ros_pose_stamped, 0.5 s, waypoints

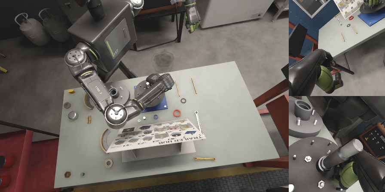R 309 -33 922, 0 -2 -100, -95 33 -1, 1, tips 17 35 106, 19 59 107, 7 43 67, -10 40 60, -21 40 54. L 318 402 1015, 1 1 -100, -76 65 0, 8, tips 18 -30 106, 18 -63 108, 7 -43 74, -10 -40 66, -22 -39 60. Base. Camera 580 -361 1761, -31 27 -91, 83 55 -11
right_pose: {position: {x: 0.3089, y: -0.0327, z: 0.9224}, orientation: {x: 0.580, y: -0.814, z: 0.008, w: 0.004}}
right_gripper: {position: 0.0012}
right_thumb: {thumb_x: 0.0171, thumb_y: 0.0350, thumb_z: 0.1061}
right_index: {index_x: 0.0193, index_y: 0.0588, index_z: 0.1069}
right_middle: {middle_x: 0.0066, middle_y: 0.0435, middle_z: 0.0667}
right_ring: {ring_x: -0.0096, ring_y: 0.0404, ring_z: 0.0597}
right_little: {little_x: -0.0213, little_y: 0.0402, little_z: 0.0537}
left_pose: {position: {x: 0.3182, y: 0.4017, z: 1.0150}, orientation: {x: -0.419, y: 0.908, z: 0.002, w: 0.004}}
left_gripper: {position: 0.0077}
left_thumb: {thumb_x: 0.0177, thumb_y: -0.0305, thumb_z: 0.1064}
left_index: {index_x: 0.0177, index_y: -0.0633, index_z: 0.1079}
left_middle: {middle_x: 0.0066, middle_y: -0.0432, middle_z: 0.0737}
left_ring: {ring_x: -0.0098, ring_y: -0.0398, ring_z: 0.0664}
left_little: {little_x: -0.0216, little_y: -0.0389, little_z: 0.0598}
base: {forward: 0.0000, left: 0.0000, turn_left: 0.000}

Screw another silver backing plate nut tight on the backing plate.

right_pose: {position: {x: 0.3078, y: -0.0328, z: 0.9205}, orientation: {x: 0.832, y: -0.555, z: 0.010, w: -0.002}}
right_gripper: {position: 0.0058}
right_thumb: {thumb_x: 0.0181, thumb_y: 0.0320, thumb_z: 0.1061}
right_index: {index_x: 0.0193, index_y: 0.0619, index_z: 0.1069}
right_middle: {middle_x: 0.0066, middle_y: 0.0435, middle_z: 0.0681}
right_ring: {ring_x: -0.0096, ring_y: 0.0404, ring_z: 0.0612}
right_little: {little_x: -0.0212, little_y: 0.0408, little_z: 0.0542}
left_pose: {position: {x: 0.3184, y: 0.4033, z: 1.0143}, orientation: {x: -0.420, y: 0.908, z: 0.002, w: 0.004}}
left_gripper: {position: 0.0074}
left_thumb: {thumb_x: 0.0177, thumb_y: -0.0306, thumb_z: 0.1063}
left_index: {index_x: 0.0181, index_y: -0.0625, index_z: 0.1074}
left_middle: {middle_x: 0.0066, middle_y: -0.0432, middle_z: 0.0738}
left_ring: {ring_x: -0.0100, ring_y: -0.0399, ring_z: 0.0662}
left_little: {little_x: -0.0211, little_y: -0.0389, little_z: 0.0591}
base: {forward: -0.0001, left: 0.0000, turn_left: 0.000}
